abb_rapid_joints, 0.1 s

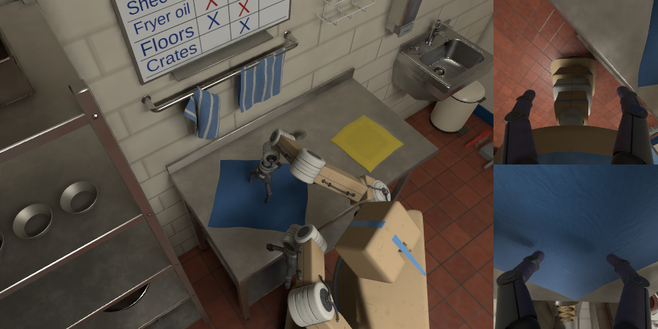R joints 130 -9 129 96 64 21 55, 459 -351 918, 19 18 -97, -71 71 0, 100, tips 0 -59 146, 0 58 147. L joints 141 -14 -104 94 -57 45 -64, 282 -31 987, 0 0 -100, 1 -100 0, 126, tips 0 75 146, 0 -74 147. Torso joints 416. Camera 298 440 2299, 14 -55 -83, -98 -20 -3
T_ROB_R: MoveAbsJ [129.6,-8.9,129.5,96.2,63.7,20.6,54.5], vmax, fine, tool0;
T_ROB_R: g_MoveTo 100.0;
T_ROB_R: Set_thumb [0.0,-58.8,146.0];
T_ROB_R: Set_index [0.0,57.8,146.6];
T_ROB_L: MoveAbsJ [141.3,-14.2,-104.3,93.7,-57.0,44.7,-63.9], vmax, fine, tool0;
T_ROB_L: g_MoveTo 126.1;
T_ROB_L: Set_thumb [0.0,74.6,146.0];
T_ROB_L: Set_index [0.0,-74.1,146.5];
Set_torso [415.9];

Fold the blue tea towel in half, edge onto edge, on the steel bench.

T_ROB_R: MoveAbsJ [129.6,-8.9,129.5,96.1,63.7,20.7,54.5], vmax, fine, tool0;
T_ROB_R: g_MoveTo 99.8;
T_ROB_R: Set_thumb [0.0,-58.7,145.7];
T_ROB_R: Set_index [0.0,57.6,146.4];
T_ROB_L: MoveAbsJ [139.5,-13.7,-103.4,93.2,-57.3,43.5,-59.6], vmax, fine, tool0;
